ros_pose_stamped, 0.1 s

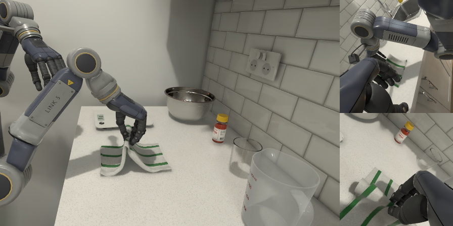R 343 -453 74, 1 -1 -100, 74 -67 1, 0, tips 15 37 125, 21 52 126, 4 50 126, -13 47 122, -27 49 109. L 269 -197 176, -1 -14 -99, 10 98 -14, 43, tips 15 -18 124, 21 -75 125, 4 -76 125, -12 -76 121, -28 -78 109. Camera -99 -786 371, 84 41 -36, 48 -87 11
right_pose: {position: {x: 0.3431, y: -0.4533, z: 0.0740}, orientation: {x: 0.915, y: 0.404, z: 0.003, w: 0.005}}
right_gripper: {position: 0.0000}
right_thumb: {thumb_x: 0.0151, thumb_y: 0.0366, thumb_z: 0.1252}
right_index: {index_x: 0.0214, index_y: 0.0519, index_z: 0.1258}
right_middle: {middle_x: 0.0041, middle_y: 0.0498, middle_z: 0.1262}
right_ring: {ring_x: -0.0126, ring_y: 0.0471, ring_z: 0.1217}
right_little: {little_x: -0.0272, little_y: 0.0489, little_z: 0.1093}
left_pose: {position: {x: 0.2693, y: -0.1970, z: 0.1765}, orientation: {x: -0.049, y: -0.996, z: 0.072, w: 0.002}}
left_gripper: {position: 0.0429}
left_thumb: {thumb_x: 0.0149, thumb_y: -0.0178, thumb_z: 0.1243}
left_index: {index_x: 0.0214, index_y: -0.0754, index_z: 0.1254}
left_middle: {middle_x: 0.0040, middle_y: -0.0759, middle_z: 0.1251}
left_ring: {ring_x: -0.0123, ring_y: -0.0763, ring_z: 0.1214}
left_little: {little_x: -0.0278, little_y: -0.0780, little_z: 0.1090}

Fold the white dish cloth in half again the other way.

right_pose: {position: {x: 0.3201, y: -0.4316, z: 0.1081}, orientation: {x: 0.911, y: 0.412, z: 0.003, w: 0.004}}
right_gripper: {position: 0.0003}
right_thumb: {thumb_x: 0.0167, thumb_y: 0.0574, thumb_z: 0.1173}
right_index: {index_x: 0.0202, index_y: 0.0418, index_z: 0.1218}
right_middle: {middle_x: 0.0045, middle_y: 0.0437, middle_z: 0.1236}
right_little: {little_x: -0.0271, little_y: 0.0489, little_z: 0.1093}
left_pose: {position: {x: 0.2696, y: -0.1972, z: 0.1760}, orientation: {x: -0.048, y: -0.996, z: 0.072, w: 0.003}}
left_gripper: {position: 0.0427}
left_thumb: {thumb_x: 0.0152, thumb_y: -0.0179, thumb_z: 0.1240}
left_index: {index_x: 0.0214, index_y: -0.0756, index_z: 0.1255}
left_little: {little_x: -0.0277, little_y: -0.0780, little_z: 0.1089}
